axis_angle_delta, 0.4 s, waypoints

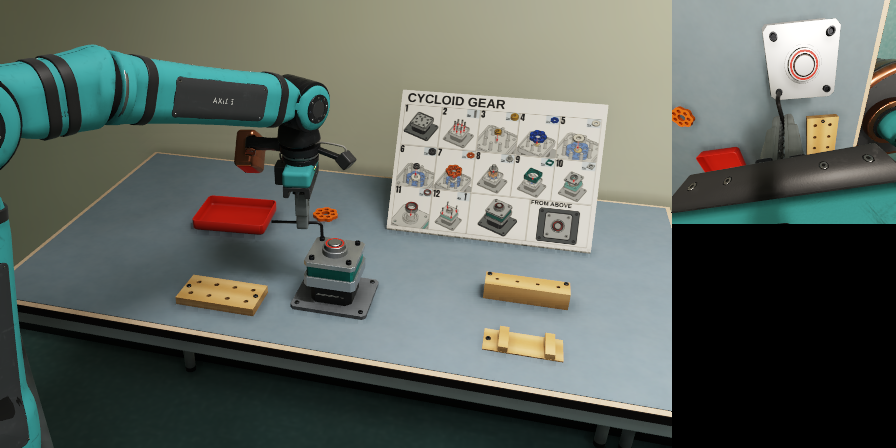R 578 -327 135, 0 0 -100, -100 -4 0, 4. Camera -499 -557 749, 86 14 -49, 15 -99 -1

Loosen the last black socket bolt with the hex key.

position: -1.1 -0.1 0.0; rotation: 0.02 0.01 1.00 19.4; gripper: 0.0
